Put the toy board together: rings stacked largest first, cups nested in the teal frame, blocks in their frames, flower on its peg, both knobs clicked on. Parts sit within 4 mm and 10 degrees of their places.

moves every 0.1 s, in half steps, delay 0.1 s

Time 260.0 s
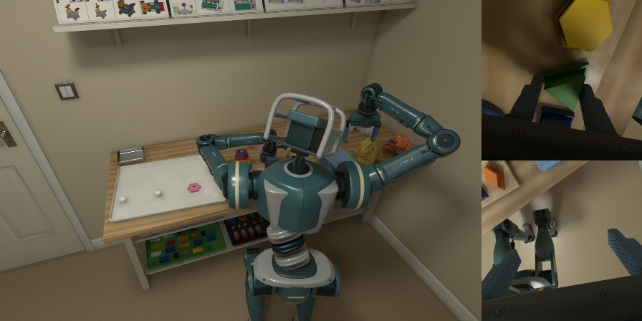C536 R621660502500600500600500499110e666629447 L528721522500600501522501402055e454673515

L500494500
L497486499
L499474498
L502462499
L502454499
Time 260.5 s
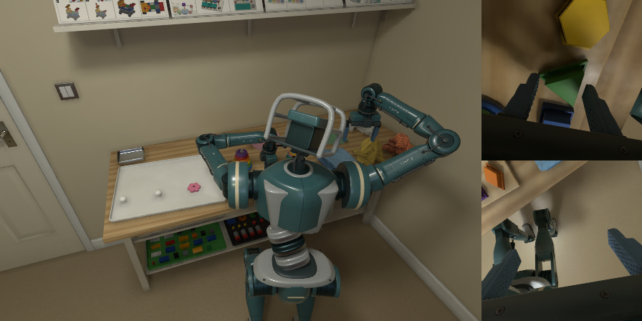C536 R621660502500600500600500499110e666629447 L528716522500600501522501402055e454670515

L503454501
L503464501
L503482501
L500496500
hold
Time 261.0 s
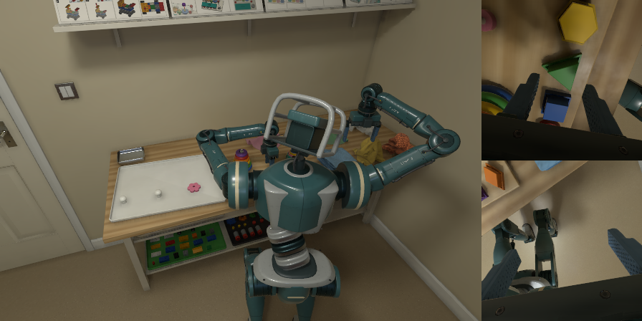C536 R621660502500600500600500499110e666629447 L528709522500600501522501402055e455666516

hold
L490500499500500500522
L481502495
L468502493
L458500491
L443498489
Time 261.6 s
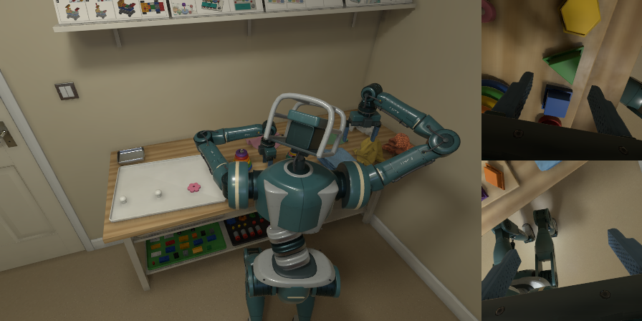C536 R621660502500600500600500499110e666629447 L523709521500600501522501402077e449667513

L430498487500498500500
L419498486e426500446
L413496485500498500500
L412494483498498501500
L413494485498498501500
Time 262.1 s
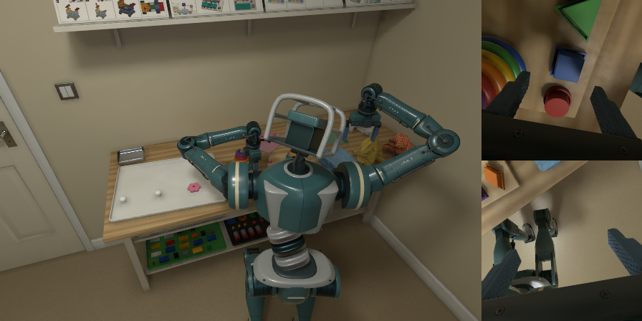C536 R621660502500600500600500499110e666629447 L503708517501600501523501403077e430668497

L415496484
L415500484500498500500
L413502485
L409502485e456500406
L411502484
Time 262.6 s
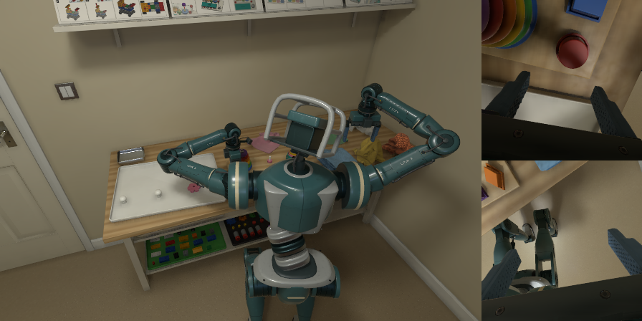C536 R621660502500600500600500499110e666629447 L480708513501600501524501403077e415670474

L412504483
L412504483
L415504484
L415504484
L416506486
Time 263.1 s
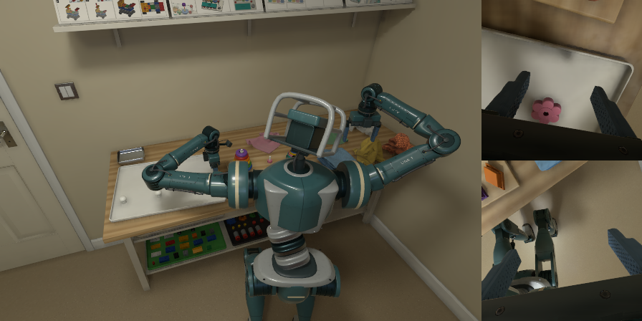C536 R621660502500600500600500499110e666629447 L457709508501600501524500403077e409671449

L420510488
L426516491
L443524493
L459530496e501506474
L470528496
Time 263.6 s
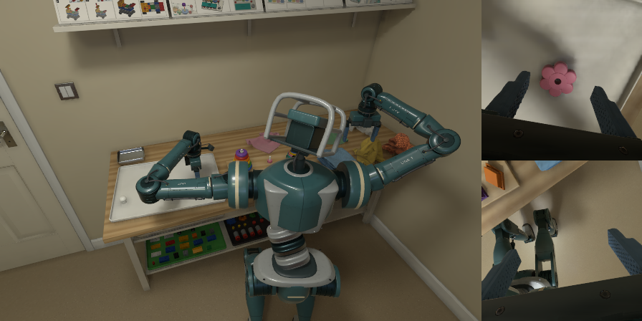C536 R621660502500600500600500499110e666629447 L438713505501600500524500403077e410671435

L480522497
L489514497
hold
hold
hold
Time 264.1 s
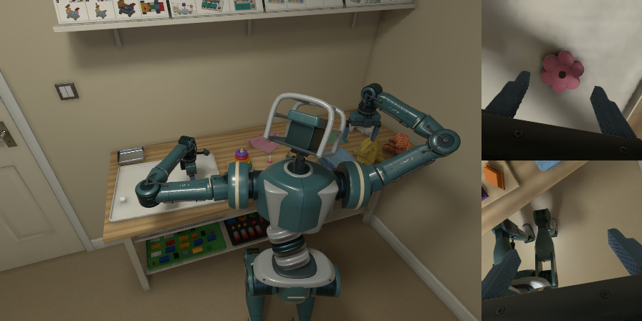C536 R621660502500600500600500499110e666629447 L434717504500600501524500403077e410671433

hold
hold
L503500501
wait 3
L501508502
L501518502
L500530500
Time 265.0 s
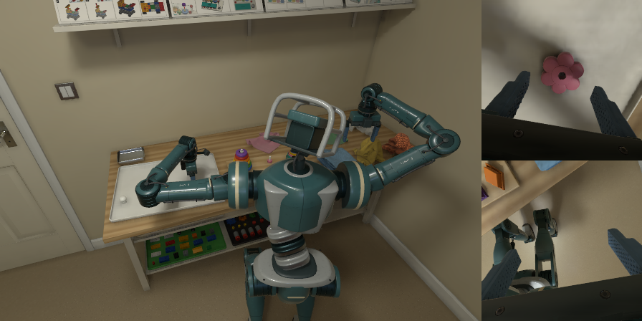C536 R621660502500600500600500499110e666629447 L435718505501600501524500403077e410671434

L501536497
L501532497
L501524497
L499518498
L499516498
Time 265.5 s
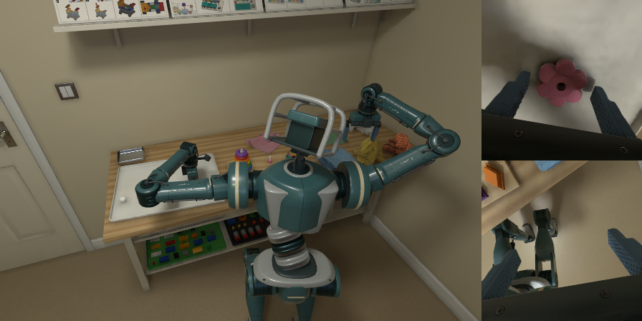C536 R621660502500600500600500499110e666629447 L435726504500600500524500403077e410670433

L500510500
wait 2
L500498500500500500496
hold
L500500500
hold
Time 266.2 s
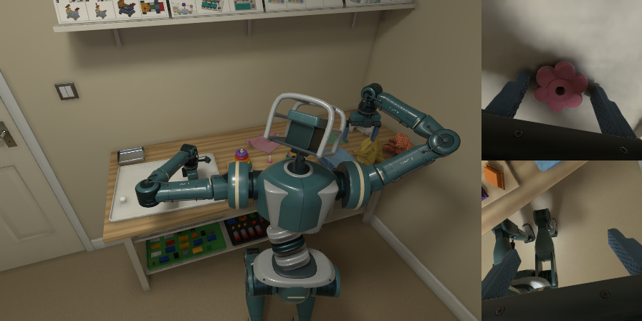C536 R621660502500600500600500499110e666629447 L435728504500600500524500403077e410670433

hold
hold
L500500500500500500496
hold
L500500500500500500496
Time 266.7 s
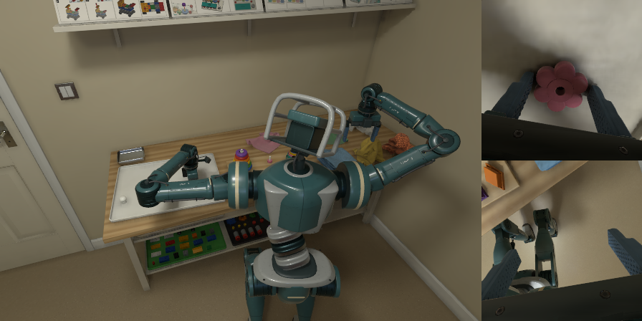C536 R621660502500600500600500499110e666629447 L435728504500600500524500403069e410670433

hold
L500500500500500500496
hold
L500500500500500500496
hold
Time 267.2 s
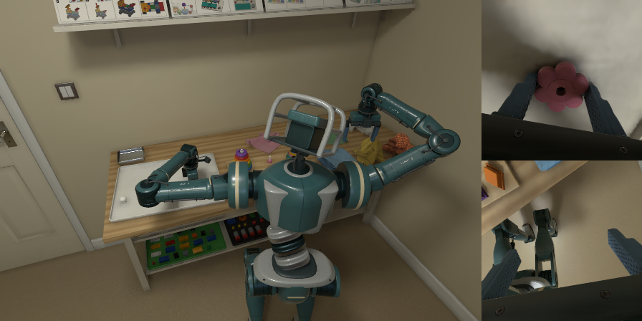C536 R621660502500600500600500499110e666629447 L435728504500600500524500403059e410670433

L500500500500500500496
hold
L500500500500500500496
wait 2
L500490500
L501480502
L501466502
L503456501
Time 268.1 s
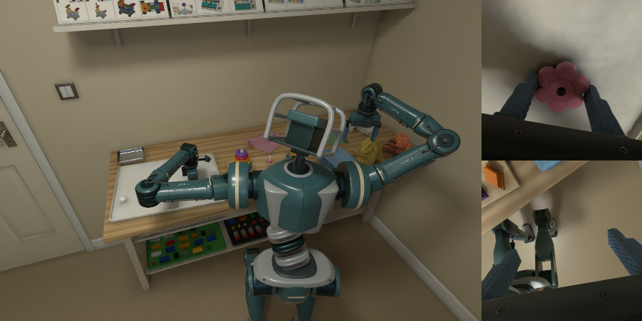C536 R621660502500600500600500499110e666629447 L435725504500600501524500403058e410670433

L513442502
L527436503500498500500
L550446504500492500500
L572464505498486501500
L585480507498486501500
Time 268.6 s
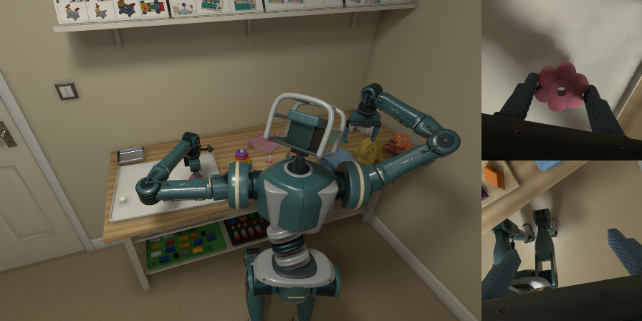C536 R621660502500600500600500499110e666629447 L443711505500600501528501404058e410671441

L590490509500486500500
L588494510500486500500
L589496511499486498500e512496585
L589498516499486498500
Re503500501 L591500519502486499500e527492600
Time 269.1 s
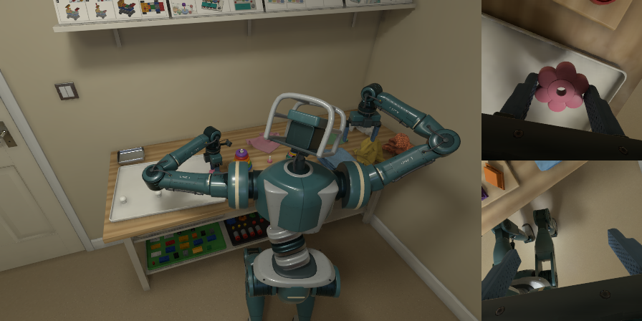C536 R621660502500600500600500499110e666628447 L467708508500600500541500409058e412670464

L591502522502486499500
L587498524500484500500
L584498526499486498500
L584498531501488497500e555492586
L585500532502486499500
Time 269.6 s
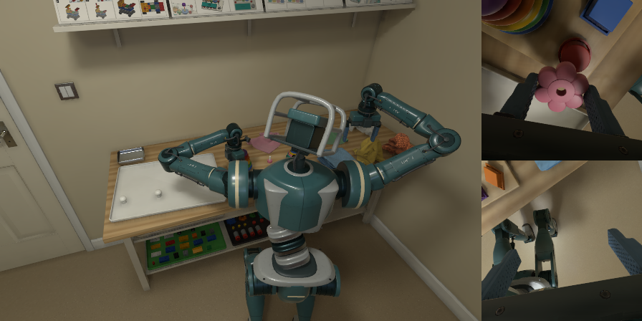C536 R621660502500600500600500499110e666629447 L490708515500600500552500415058e424669490

L584502535500486500500
L583506540500486500500
L579508547502486499500
L574508554502488499500e569496553
L568508560502492499500
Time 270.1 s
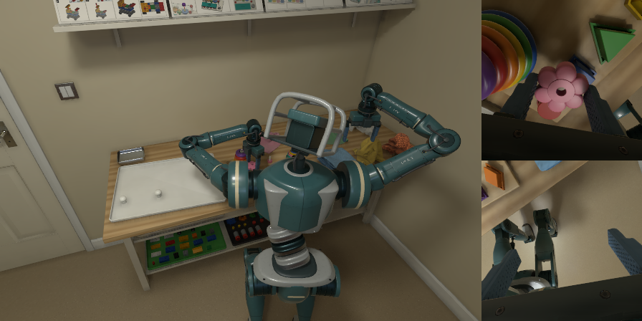C536 R621660502500600500600500499110e666629447 L514709527499600500564500423058e443668509

L557510560502494499500
L546510557502494499500
L535510549
L527510540500496500500
L519508530
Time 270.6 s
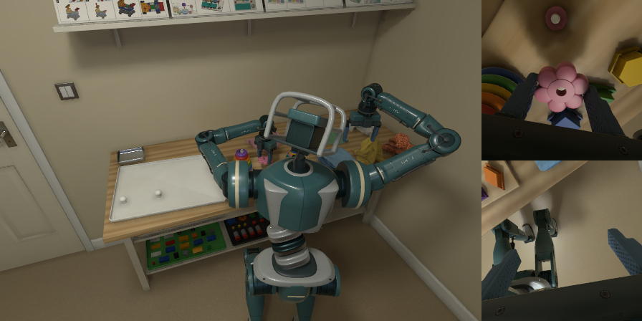C536 R621660502500600500600500499110e666629447 L525712540499600500567501426058e456669516

L515506526502498499500
L514504524502498499500
L512502521
L507502512
hold
